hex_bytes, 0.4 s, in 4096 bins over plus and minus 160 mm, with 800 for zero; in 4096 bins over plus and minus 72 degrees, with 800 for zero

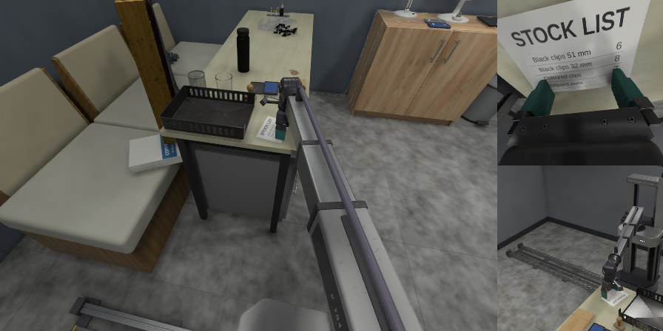R 144 591 738, 0 100 0, 38 0 93, 94. Camera 1354, 0 74 67, 100 0 0

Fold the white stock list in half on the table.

8007FF777800800800000
